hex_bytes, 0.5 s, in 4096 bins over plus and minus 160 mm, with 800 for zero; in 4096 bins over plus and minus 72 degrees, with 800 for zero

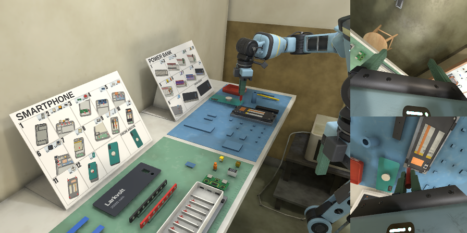R 307 498 1200, 0 100 0, 4 0 -100, 12. L 317 377 416, 0 100 0, 8 0 -100, 110. Base. Camera 1418, 0 46 89, 100 0 0

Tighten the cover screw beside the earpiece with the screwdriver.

8078058138057FFB73E79800800800800800800000800800800
